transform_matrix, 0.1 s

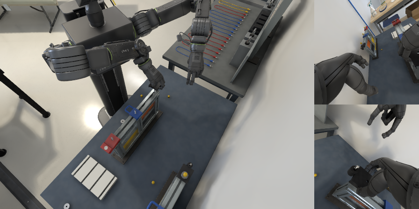R 342 114 308, 0 -1 -100, 94 34 0, 45, tips 13 10 105, 20 67 105, 5 67 105, -9 36 47, -18 35 43. L 444 222 392, 0 0 -100, -76 65 0, 62, tips 13 -2 104, 20 -76 105, 5 -77 105, -8 -34 56, -18 -33 50. Base. Camera 747 -193 965, -40 32 -86, 59 81 2
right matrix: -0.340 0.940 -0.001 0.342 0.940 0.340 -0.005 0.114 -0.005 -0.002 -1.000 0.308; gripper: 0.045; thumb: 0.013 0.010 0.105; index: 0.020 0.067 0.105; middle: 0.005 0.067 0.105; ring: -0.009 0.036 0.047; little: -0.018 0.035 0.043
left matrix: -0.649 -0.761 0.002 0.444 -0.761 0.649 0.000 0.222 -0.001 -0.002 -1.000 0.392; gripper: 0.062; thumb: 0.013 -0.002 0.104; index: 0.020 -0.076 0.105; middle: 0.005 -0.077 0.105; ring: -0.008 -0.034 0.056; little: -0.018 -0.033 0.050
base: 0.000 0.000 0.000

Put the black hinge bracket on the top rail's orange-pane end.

right matrix: -0.340 0.940 -0.001 0.342 0.940 0.340 -0.005 0.113 -0.004 -0.003 -1.000 0.302; gripper: 0.030; thumb: 0.014 0.023 0.103; index: 0.020 0.060 0.104; middle: 0.005 0.063 0.104; ring: -0.009 0.037 0.046
left matrix: -0.649 -0.761 0.002 0.444 -0.761 0.649 0.001 0.222 -0.002 -0.001 -1.000 0.392; ring: -0.008 -0.033 0.056
